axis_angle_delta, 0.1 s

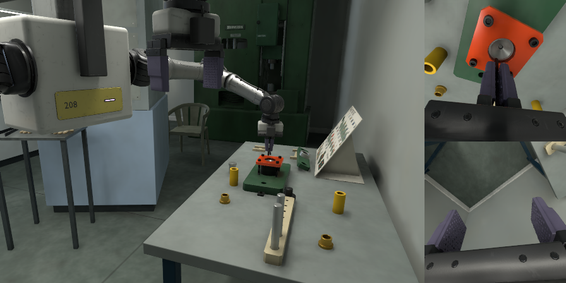R 504 -125 1258, 0 0 -100, 30 95 0, 94. L 390 578 963, -1 1 -100, 91 42 0, 5. Base. Camera 791 -517 1288, -50 82 -26, 85 52 1

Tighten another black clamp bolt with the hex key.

right position: 0.0 0.0 0.0
left position: -1.0 -1.7 -0.1; rotation: 0.00 0.00 1.00 14.2; gripper: 0.0
